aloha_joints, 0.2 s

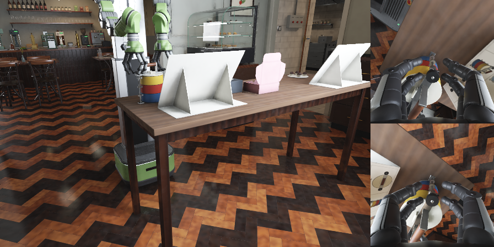R joints 1 22 39 41 133 129 -84, 616 -207 991, -1 0 -100, -80 -60 1, 39, tips 18 -28 146, 18 27 146, -18 27 146, -18 -28 146. L joints -25 26 27 55 129 136 10, 566 -25 990, 0 0 -100, 80 59 0, 40, tips 18 28 147, 18 -28 147, -18 -28 147, -18 28 146. Torso joints 830. Base. Camera 1823 -597 1160, -82 46 -34, 49 87 -2
[-0.434, 0.448, 0.465, 0.952, 2.250, 2.365, 0.183, 0.32, 0.018, 0.028, 0.147, 0.018, -0.028, 0.147, -0.018, -0.028, 0.147, -0.018, 0.028, 0.146, 0.014, 0.389, 0.684, 0.724, 2.323, 2.259, -1.470, 0.31, 0.018, -0.028, 0.146, 0.018, 0.027, 0.146, -0.018, 0.027, 0.146, -0.018, -0.028, 0.146, 0.830, 0.000, 0.000, 0.000]

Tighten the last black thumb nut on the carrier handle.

[-0.431, 0.452, 0.461, 0.949, 2.254, 2.366, 0.186, 0.23, 0.018, 0.022, 0.147, 0.018, -0.021, 0.147, -0.018, -0.022, 0.147, -0.018, 0.022, 0.146, 0.017, 0.388, 0.682, 0.729, 2.333, 2.254, -1.469, 0.24, 0.018, -0.022, 0.146, 0.018, 0.022, 0.146, -0.018, 0.022, 0.146, -0.018, -0.022, 0.146, 0.830, 0.000, 0.000, 0.000]
